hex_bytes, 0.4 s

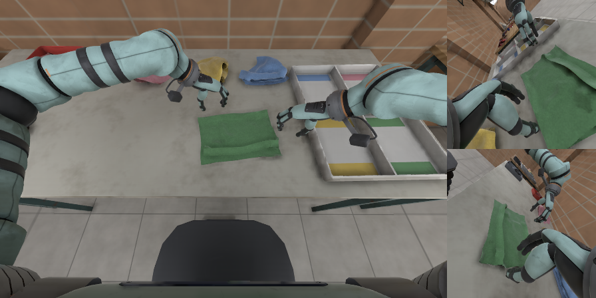R 190 359 243, -3 100 3, -89 -4 45, 39, tips 12 14 105, 18 65 105, 3 65 105. L -33 364 342, 1 100 0, -95 1 -31, 50, tips 12 -8 105, 18 -71 105, 3 -71 105. Base. Head 0 49. Camera 445, 0 89 46, 100 0 0

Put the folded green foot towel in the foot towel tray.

A3CA0283B8258224B26468037C78008018368007FF8428018186C882280E7FF8FC5AB7FF80C8008017F1800800800800800800800800800
